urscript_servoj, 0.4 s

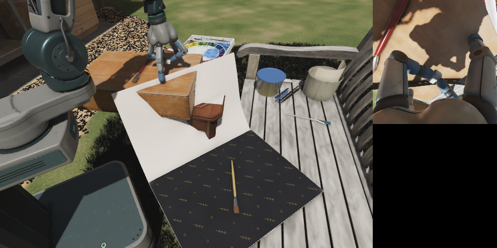R joints -12 -13 15 117 11 44 59, 561 137 316, 10 -10 -99, 73 -66 15, 15, tips 0 -16 128, 102 0 153, 0 17 128, -102 0 153. Torso joints 405. Camera 290 -564 705, 30 66 -69, 88 -47 -6
servoj([-0.2117, -0.2245, 0.2628, 2.0497, 0.1937, 0.7687, 1.0323])
rq_move(232)
set_thumb([0.000, -0.016, 0.128])
set_index([0.102, 0.000, 0.153])
set_middle([0.000, 0.017, 0.128])
set_ring([-0.102, 0.000, 0.153])
set_torso([0.405])

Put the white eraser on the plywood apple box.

servoj([-0.2111, -0.2242, 0.2631, 2.0574, 0.1888, 0.7573, 1.0348])
rq_move(254)
set_thumb([0.000, -0.014, 0.126])
set_index([0.106, 0.000, 0.151])
set_middle([0.000, 0.013, 0.125])
set_ring([-0.106, 0.000, 0.151])
